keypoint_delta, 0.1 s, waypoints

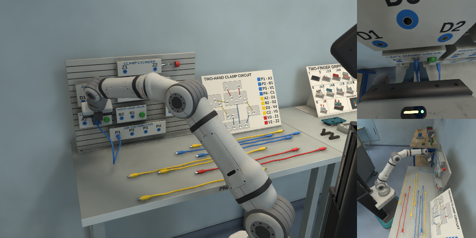R -337 454 1120, -23 78 58, 93 0 37, 12. Base. Camera 606, 0 37 93, 100 0 0

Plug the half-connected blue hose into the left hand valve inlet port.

R497502507510496509488496500 B499500500
